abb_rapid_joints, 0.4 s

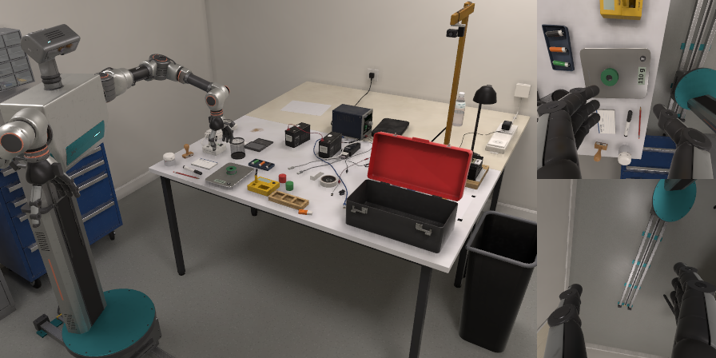R joints 49 93 -22 107 -80 114 107, 358 -514 507, 0 0 -100, 0 100 0, 126, tips 0 -75 145, 23 74 147, 0 74 147, -23 74 147. L joints 85 81 -105 90 -93 70 -102, 460 545 207, 1 3 -100, -39 -92 -3, 77, tips 0 48 145, 23 -46 146, 0 -47 147, -23 -47 146. Torso joints 803. Base. Camera 1198 -1434 1167, -22 85 -49, 97 22 -5
T_ROB_R: MoveAbsJ [48.7,93.3,-22.5,106.7,-79.7,114.3,107.0], vmax, fine, tool0;
T_ROB_R: g_MoveTo 126.1;
T_ROB_R: Set_thumb [0.0,-75.3,145.1];
T_ROB_R: Set_index [23.0,73.6,146.7];
T_ROB_R: Set_middle [0.0,73.6,146.7];
T_ROB_R: Set_ring [-23.0,73.6,146.7];
T_ROB_L: MoveAbsJ [84.8,80.8,-104.7,90.5,-93.2,69.9,-102.3], vmax, fine, tool0;
T_ROB_L: g_MoveTo 77.0;
T_ROB_L: Set_thumb [0.0,48.0,144.8];
T_ROB_L: Set_index [23.0,-46.2,146.4];
T_ROB_L: Set_middle [0.0,-46.6,146.5];
T_ROB_L: Set_ring [-23.0,-46.6,146.3];
Set_torso [803.0];
Set_base [0.0,0.0,0.0];

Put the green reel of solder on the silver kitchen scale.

Stop;
